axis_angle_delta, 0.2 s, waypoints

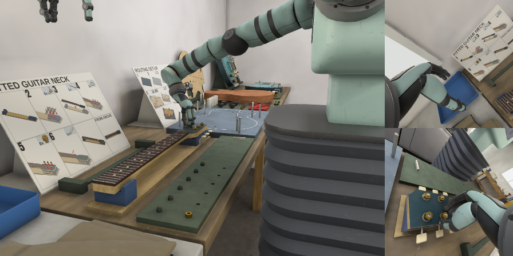R 485 -325 58, 0 0 -100, -74 67 0, 21, tips 12 22 104, 20 56 105, 5 56 106. L 501 255 389, 0 0 -100, -100 0 0, 70, tips 12 2 105, 18 -80 105, 3 -81 105. Base. Camera 77 774 329, 32 -92 -24, -94 -33 0

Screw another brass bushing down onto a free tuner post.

right position: 0.0 -0.1 0.0; rotation: 0.42 -0.05 0.91 0.2; gripper: 1.8; thumb: 0.0 0.2 0.1; index: 0.0 -0.3 0.0; middle: 0.0 -0.4 0.0
left position: 0.0 -0.1 0.0; thumb: 0.0 0.0 0.0; index: 0.0 0.0 0.0; middle: 0.0 0.0 0.0
base: 0.0 0.0 0.0
